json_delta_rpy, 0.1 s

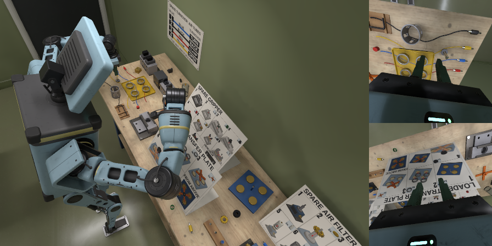R 407 -261 318, 1 0 -100, 0 100 0, 40. L 377 427 136, 1 -1 -100, 11 99 -1, 28. Base. Camera 77 -789 1170, 36 50 -79, 86 -51 6

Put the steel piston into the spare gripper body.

{"left": {"position": {"x": 3.5, "y": 15.7, "z": -5.3}, "rotation": {"roll": -0.2, "pitch": 0.1, "yaw": 1.6}}}
